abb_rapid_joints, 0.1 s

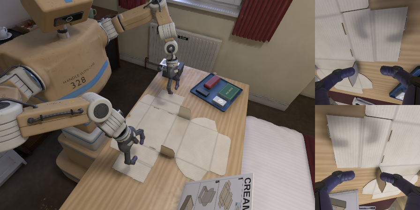R joints 123 32 -117 105 -54 9 72, 479 -183 87, 29 24 -93, -9 97 22, 47, tips 0 -32 130, 0 31 131. L joints 122 37 -115 105 -57 9 68, 480 208 88, 29 -23 -93, 7 97 -22, 47, tips 0 32 130, 0 -31 130. Torso joints 380. Base. Camera 644 -485 736, -23 64 -73, 91 41 7
T_ROB_R: MoveAbsJ [123.5,32.2,-117.2,104.8,-54.4,9.0,71.5], vmax, fine, tool0;
T_ROB_R: g_MoveTo 46.8;
T_ROB_R: Set_thumb [0.0,-32.1,130.5];
T_ROB_R: Set_index [0.0,31.3,130.5];
T_ROB_L: MoveAbsJ [122.3,36.5,-115.0,104.8,-57.5,8.8,68.3], vmax, fine, tool0;
T_ROB_L: g_MoveTo 46.9;
T_ROB_L: Set_thumb [0.0,32.1,130.4];
T_ROB_L: Set_index [0.0,-31.4,130.4];
Set_torso [380.1];
Set_base [0.0,0.0,0.0];

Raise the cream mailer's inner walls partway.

T_ROB_R: MoveAbsJ [122.4,34.0,-119.8,104.8,-56.9,9.6,69.4], vmax, fine, tool0;
T_ROB_R: g_MoveTo 47.2;
T_ROB_R: Set_thumb [0.0,-32.8,130.9];
T_ROB_R: Set_index [0.0,31.4,131.0];
T_ROB_L: MoveAbsJ [121.5,38.4,-118.0,105.4,-59.5,8.7,66.4], vmax, fine, tool0;
T_ROB_L: g_MoveTo 47.5;
T_ROB_L: Set_thumb [0.0,32.7,130.7];
T_ROB_L: Set_index [0.0,-31.9,130.6];
Set_base [0.2,-0.1,0.0];
